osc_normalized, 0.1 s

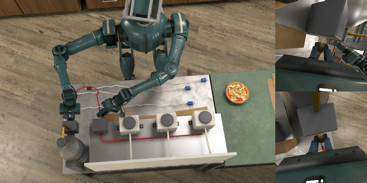R 548 -481 215, 37 -18 -91, -3 -98 18, 18. L 538 -310 209, 32 -76 -56, -1 -59 80, 18. Base. Camera 1005 -98 1804, -35 1 -94, 10 100 -2

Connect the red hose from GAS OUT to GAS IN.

[0.000, 0.000, 0.000, 0.000, 0.000, 0.000, 1.00, 0.008, 0.001, 0.007, 0.000, 0.000, 0.000, 0.99, 0.000, 0.000, 0.000]
